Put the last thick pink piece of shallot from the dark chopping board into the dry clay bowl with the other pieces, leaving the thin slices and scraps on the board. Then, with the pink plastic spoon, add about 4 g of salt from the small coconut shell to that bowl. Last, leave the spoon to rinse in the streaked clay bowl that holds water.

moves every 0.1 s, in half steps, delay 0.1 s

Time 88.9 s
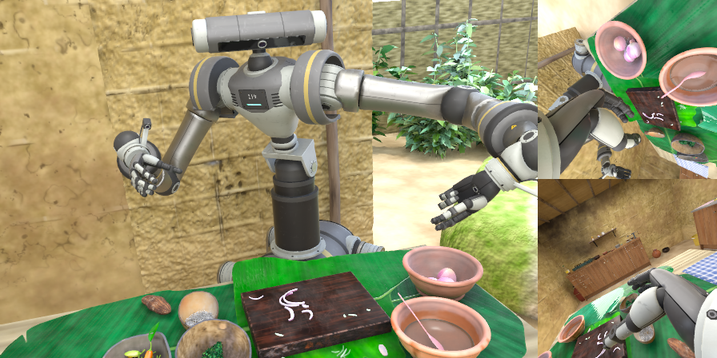C518 R441565474587535465465494407081t513490603i518589604m503589605r489590602l476588586e411600575 L577583431409530472501433426026t512480605i520441606m505441605r491466556l482467550e615544505

hold
hold
hold
hold
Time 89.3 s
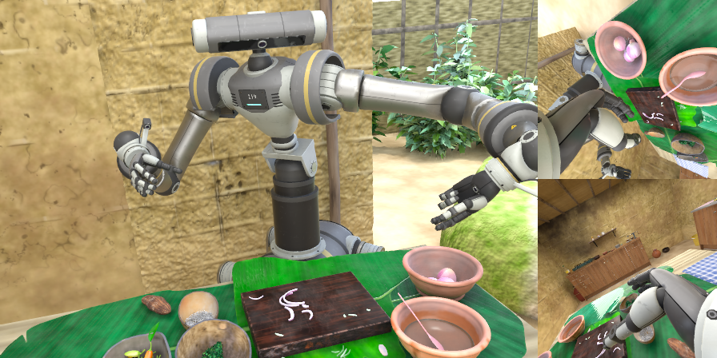C518 R441565474587535465465494407081t513490603i518589604m503589605r489590602l476588586e411600575 L577583431409530472501433426026t512480605i520441606m505441605r491466556l482467550e615544505

hold
hold
hold
hold
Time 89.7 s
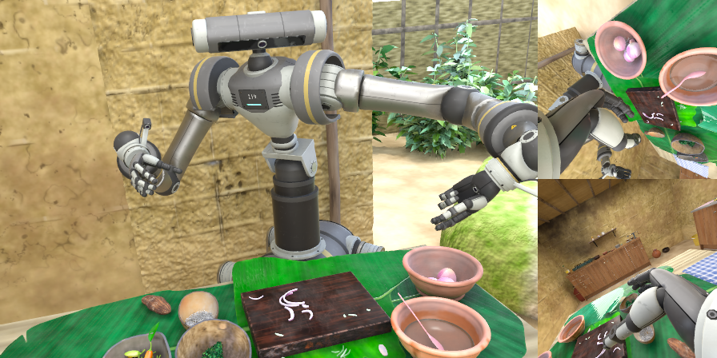C518 R441565474587535465465494407081t513490603i518589604m503589605r489590602l476588586e411600575 L577583431409530472501433426026t512480605i520441606m505441605r491466556l482467550e615544505

hold
hold
hold
hold
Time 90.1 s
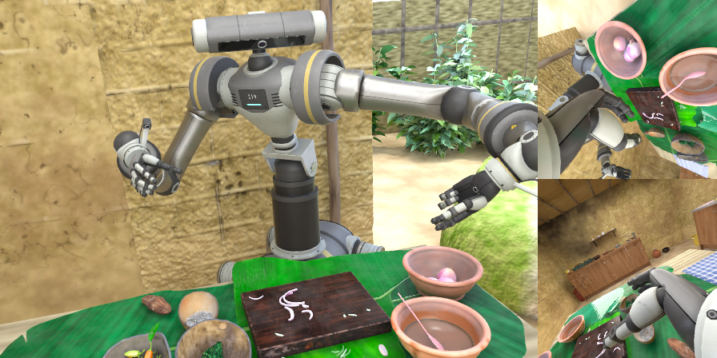C518 R441565474587535465465494407081t513490603i518589604m503589605r489590602l476588586e411600575 L577583431409530472501433426026t512480605i520441606m505441605r491466556l482467550e615544505

done
